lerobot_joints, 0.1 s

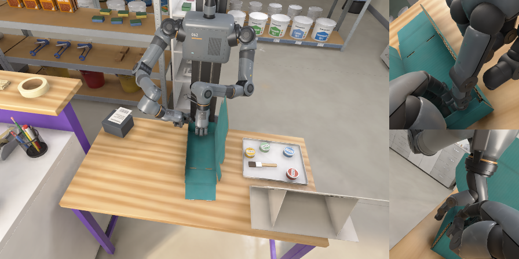R joints 38 34 -24 87 95 -86 -55, 554 -81 869, -13 23 -96, -7 97 24, 0, tips 35 77 95, 30 112 120, 6 40 65, -13 38 59. L joints 33 13 -40 100 17 -104 59, 530 17 836, -32 -4 -95, -94 -14 32, 36, tips 17 -21 123, 26 -73 125, 6 -73 125, -15 -73 121. Torso joints 611. Base. Camera 1391 75 1752, -68 -6 -73, -13 99 3
{"right_j1.pos": 38.3, "right_j2.pos": 33.9, "right_j3.pos": -24.3, "right_j4.pos": 87.5, "right_j5.pos": 94.5, "right_j6.pos": -86.2, "right_j7.pos": -55.3, "right_grip.pos": 0, "right_thumb_x.pos": 35.4, "right_thumb_y.pos": 77.3, "right_thumb_z.pos": 94.6, "right_index_x.pos": 29.7, "right_index_y.pos": 111.9, "right_index_z.pos": 119.7, "right_middle_x.pos": 5.6, "right_middle_y.pos": 40.3, "right_middle_z.pos": 64.8, "right_ring_x.pos": -13.0, "right_ring_y.pos": 37.7, "right_ring_z.pos": 59.3, "left_j1.pos": 32.8, "left_j2.pos": 12.7, "left_j3.pos": -40.1, "left_j4.pos": 100.2, "left_j5.pos": 16.7, "left_j6.pos": -104.5, "left_j7.pos": 59.2, "left_grip.pos": 37, "left_thumb_x.pos": 16.5, "left_thumb_y.pos": -20.6, "left_thumb_z.pos": 123.1, "left_index_x.pos": 25.9, "left_index_y.pos": -72.9, "left_index_z.pos": 124.6, "left_middle_x.pos": 5.6, "left_middle_y.pos": -73.2, "left_middle_z.pos": 124.7, "left_ring_x.pos": -14.9, "left_ring_y.pos": -73.2, "left_ring_z.pos": 121.1, "t1.pos": 610.9, "forward.pos": 0.0, "left.pos": 0.0, "turn_left.pos": 0.0}

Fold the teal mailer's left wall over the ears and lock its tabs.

{"right_j1.pos": 38.7, "right_j2.pos": 33.6, "right_j3.pos": -26.1, "right_j4.pos": 86.6, "right_j5.pos": 92.4, "right_j6.pos": -86.0, "right_j7.pos": -55.6, "right_grip.pos": 0, "right_thumb_x.pos": 35.3, "right_thumb_y.pos": 77.2, "right_thumb_z.pos": 94.8, "right_index_x.pos": 27.7, "right_index_y.pos": 91.7, "right_index_z.pos": 124.8, "right_middle_x.pos": 5.6, "right_middle_y.pos": 40.0, "right_middle_z.pos": 64.8, "right_ring_x.pos": -12.8, "right_ring_y.pos": 37.7, "right_ring_z.pos": 59.2, "left_j1.pos": 33.0, "left_j2.pos": 12.6, "left_j3.pos": -40.0, "left_j4.pos": 99.7, "left_j5.pos": 16.9, "left_j6.pos": -104.3, "left_j7.pos": 59.1, "left_grip.pos": 37, "left_thumb_x.pos": 16.4, "left_thumb_y.pos": -20.7, "left_thumb_z.pos": 123.1, "left_index_x.pos": 26.0, "left_index_y.pos": -72.5, "left_index_z.pos": 124.8, "left_middle_x.pos": 5.6, "left_middle_y.pos": -73.0, "left_middle_z.pos": 124.4, "left_ring_x.pos": -15.3, "left_ring_y.pos": -73.7, "left_ring_z.pos": 121.2, "t1.pos": 610.2, "forward.pos": -0.1, "left.pos": 0.0, "turn_left.pos": 0.0}
